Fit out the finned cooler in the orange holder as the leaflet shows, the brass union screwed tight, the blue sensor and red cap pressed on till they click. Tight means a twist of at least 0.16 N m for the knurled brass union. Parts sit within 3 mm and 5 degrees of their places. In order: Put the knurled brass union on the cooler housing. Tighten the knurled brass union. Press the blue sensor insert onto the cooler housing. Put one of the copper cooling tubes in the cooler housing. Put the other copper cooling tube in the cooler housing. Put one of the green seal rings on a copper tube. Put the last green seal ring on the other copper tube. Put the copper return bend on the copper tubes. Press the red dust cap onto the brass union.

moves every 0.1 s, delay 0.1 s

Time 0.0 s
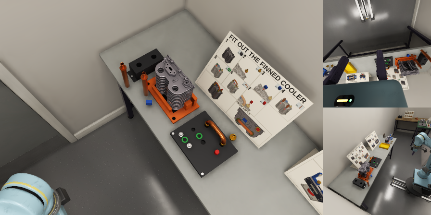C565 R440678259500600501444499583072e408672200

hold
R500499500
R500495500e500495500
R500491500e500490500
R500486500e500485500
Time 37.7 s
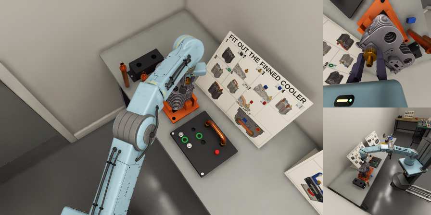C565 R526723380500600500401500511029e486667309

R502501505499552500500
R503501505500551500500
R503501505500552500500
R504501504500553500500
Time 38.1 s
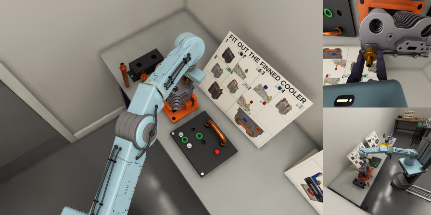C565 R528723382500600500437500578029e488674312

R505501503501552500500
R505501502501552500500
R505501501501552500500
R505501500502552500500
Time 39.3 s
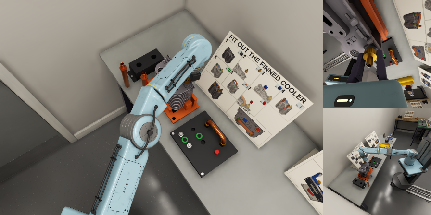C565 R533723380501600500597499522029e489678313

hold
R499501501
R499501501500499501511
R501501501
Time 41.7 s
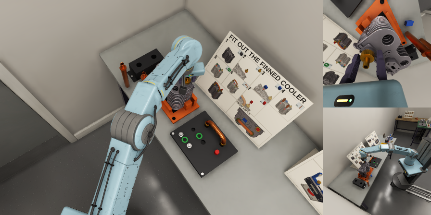C565 R525723379500600500403500477040e485665309

R505500493500448500500
R506500494500448500500
R507500495500448500500
R508500496501448500500
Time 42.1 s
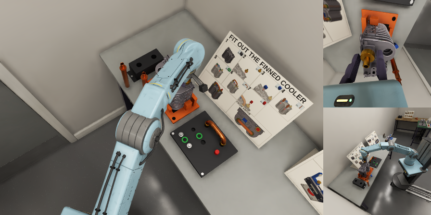C565 R527723376500600499447499415040e489660305

R508500498501450500500
R507499500500459500500
R505500501500471500500
R503500501500485500500
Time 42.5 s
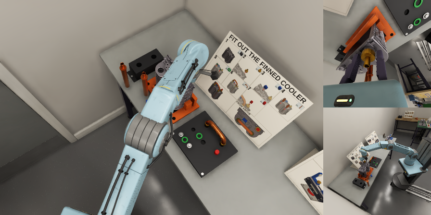C565 R530723375500600500512500401040e494660303

R501500500500495500500
hold
hold
R500500502500501500493
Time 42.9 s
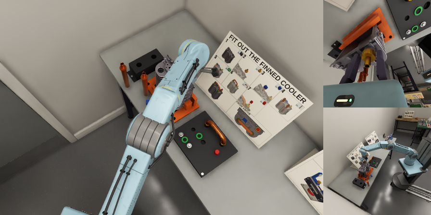C565 R530723375500600500521500402040e495661303

R500500504500501500460
hold
hold
hold
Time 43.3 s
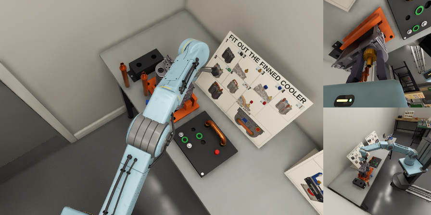C565 R530723376500600500520500402029e495662303

R499500500500502500500
R498500500500511500500
R497500500500522500500
R495500501500536500500
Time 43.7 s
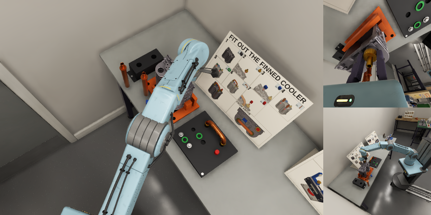C565 R530723376500600500508500400029e495662304

R494500501500547500500e487499506
R494500503500552500500
R494500504500553500500
R495500504500553500500
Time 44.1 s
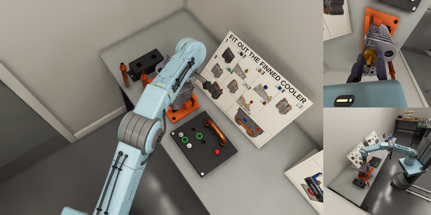C565 R528723377500600500442500419029e490662305

R496500505500552500500
R497500506500552500500
R498500506500553500500
R499500506500553500500
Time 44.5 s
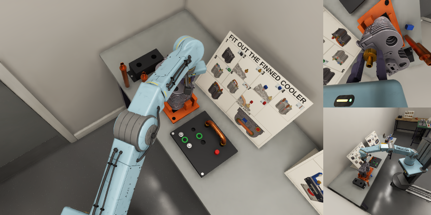C565 R526723379500600500401500485029e487665308

R500501506500553500500
R502501506500553500500
R503501506500553500500
R504501505500553500500
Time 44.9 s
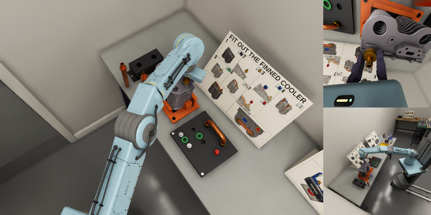C565 R527723382500600500420500560029e486671311

R505501504500553500500
R505501503501553500500
R506500502502552500500
R506500501502553500500
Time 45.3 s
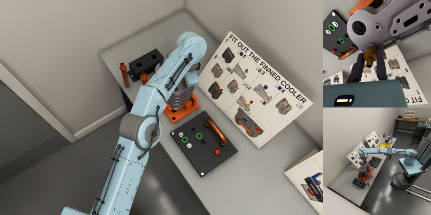C565 R529723383501600500488500599029e489677312

R506500500502553501500
R505501498501553501500
R505501498501551501500
R503501498500542501500
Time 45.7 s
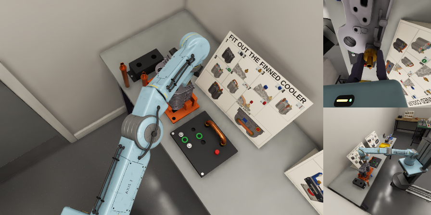C565 R532723382501600501562499579029e490678312

R502501498500532501500
R501501499500525501500e495502501
R500501498500521501500
R500501499500518500500
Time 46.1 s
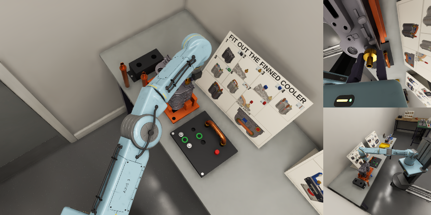C565 R533723381500600500591500542029e489679313

R500501499500515500500
R500501499500512501500
R500501500500509501500
hold
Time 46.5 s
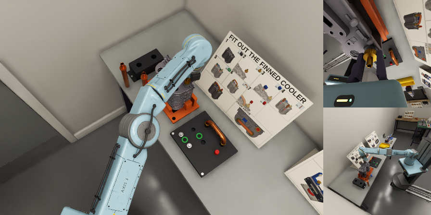C565 R533723381500600500597500523029e488678313

R500501500500502500500
hold
hold
R501501500500500500510
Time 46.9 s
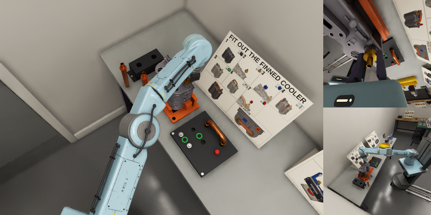C565 R533723381500600500598500521029e488678313

R503500501500500500509
R503495501
R501489500
R498479499501498500500
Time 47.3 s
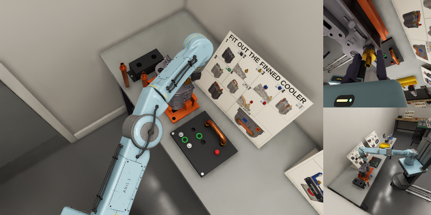C565 R534721381500600500598500521038e490679312

R496474498501495499500
R493481496502490498500
R489492496504487497500
R486497495504485497500
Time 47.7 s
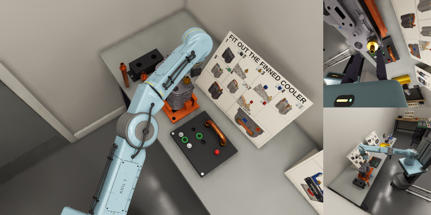C565 R531714380502600504594497534038e482669312

R487497494504485497500
R488497494504485497505
R482496493505479495500
R475496491506472492500
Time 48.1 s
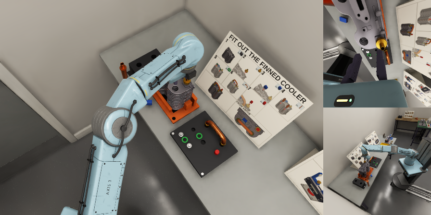C565 R526713377505599511585490552040e473661310

R470496489506467491500
R467499490504463491500
R466503491502461491500
R463507492501461491500
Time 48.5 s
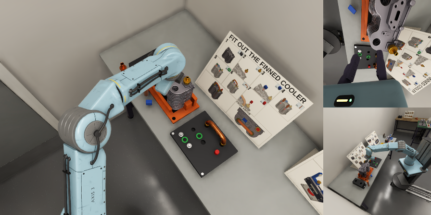C565 R513712373509597523545476586043e458645302

R462511494499461493500
R461515496497460495500e493490490
R461519498496460496500
R460522499496459498500
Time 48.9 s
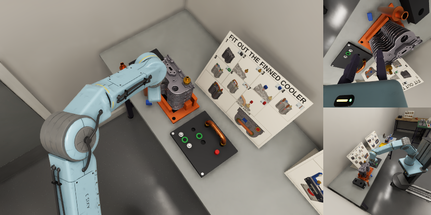C565 R494719371503597525479477595043e453637295

R464525501497459499500
R470529502499461498500
R477532504501462496500
R485534506503463494500
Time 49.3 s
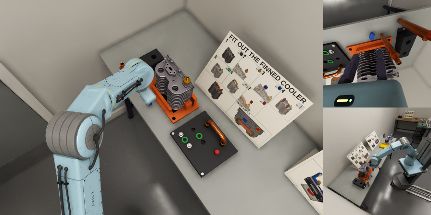C565 R481729371493597521433480571043e456638296

R495537509505466492500
R504540511508468490500
R511542512509470488500
R517541512509474486500
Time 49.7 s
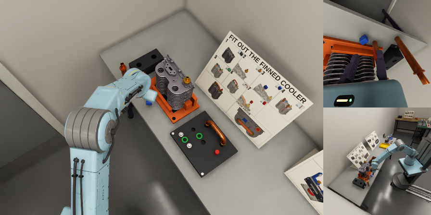C565 R480746375495596526404487527043e463645301

R516535509508481488500
R509523504504491494500
R504512501502498498500
hold
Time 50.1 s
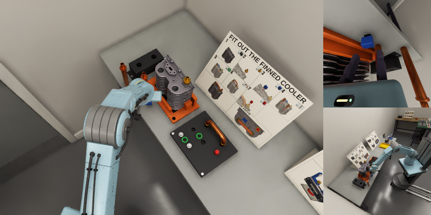C565 R485759379500594534400499503043e470653306

hold
hold
hold
R500501500
R501501499
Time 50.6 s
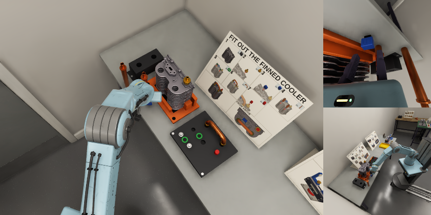C565 R486760379501594534400500503043e470654306

R502503499
R502506499
R502512500
R502517500
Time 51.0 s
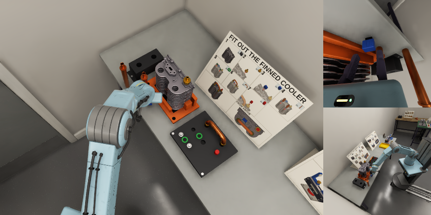C565 R486762378501594534400500503043e471654307

R502515500
R501509500500500500491
R500505500
hold
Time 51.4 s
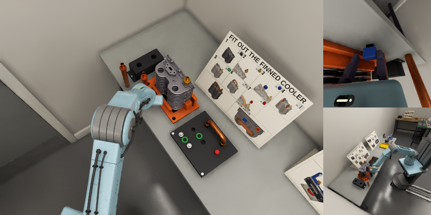C565 R487767378501594534400500503039e473658309

hold
R500500499500500500467
hold
R500500500
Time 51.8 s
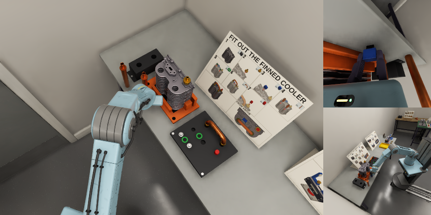C565 R487768378501594534400500503028e473659309

hold
hold
hold
R500495500
R500488500500501500500
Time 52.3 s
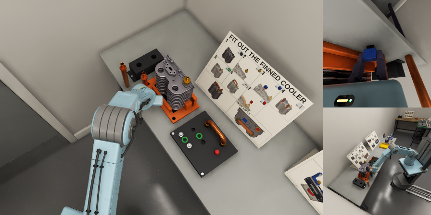C565 R487767378501594534400500503027e473659309

R500477500499504500500
R500468501498507500500
R499461502498511499500
R498457502498514499500
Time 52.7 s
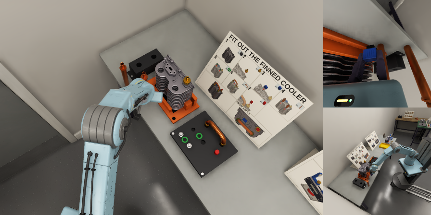C565 R487756378503594533401500511027e468653306

R498456502498516499500
R499457503498516499500
R500458504498516499500e472491492
R501459504499516499500e475493493
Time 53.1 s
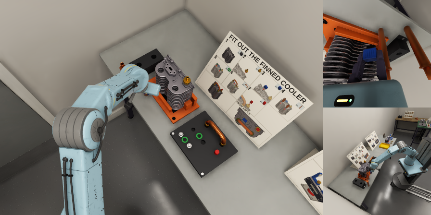C565 R486737379512595528406501534027e456646302

R505462506499516499500
R510468509500516499500
R516474513500516499500
R521479516501516499500
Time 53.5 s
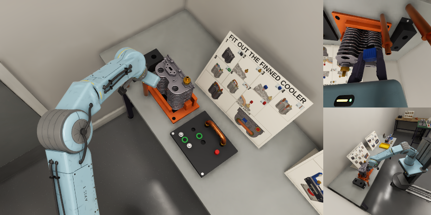C565 R489722382519595524417503556027e448644300

R527485519501516500500
R531490522502516500500
R534495524502515500500
R534498524502514500500
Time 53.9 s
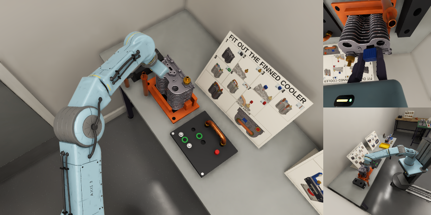C565 R501715391525595520433502574027e453653307

R530502520502511500500
R520505513502507500500
R511505508501504500500
hold
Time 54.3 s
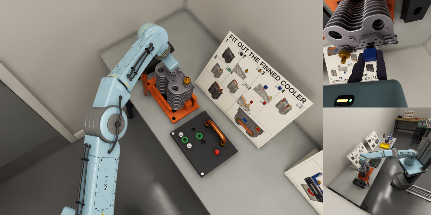C565 R512716398528594518445500583027e465667314

hold
hold
R500500500
R501501500501500499500
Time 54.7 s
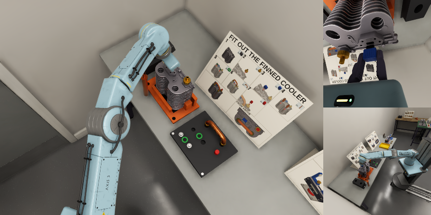C565 R512717399528594518445500584027e467670314

R501503499
R500504499501500499500
R500505500
R500505500500500499500
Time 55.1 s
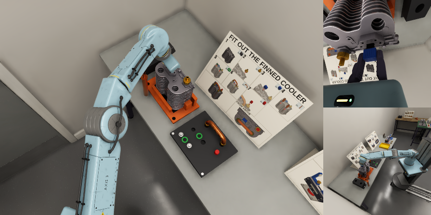C565 R513718399529594519445500584027e465669314

R501506500
R501506500
R500505500
R500505500
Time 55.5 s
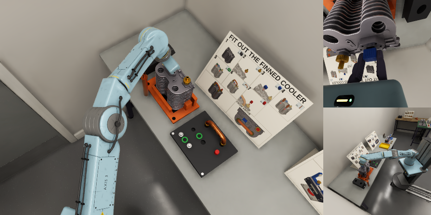C565 R513721399530593519445500584027e465669314

R500506500
R500506500
R500508500
R500510500
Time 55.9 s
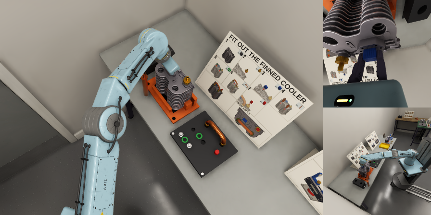C565 R513722399531593520445500584027e464669315

R500513500
R500515500
R500501500
hold
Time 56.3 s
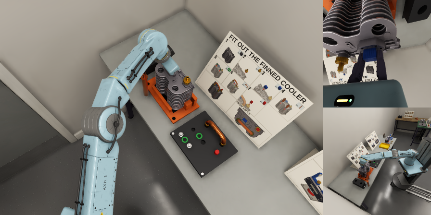C565 R513722399531593519445501584027e464669315

R500501500500500500500
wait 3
R500500500
R500499500
hold
hold
R500498500
hold
hold
R499497501500500500510
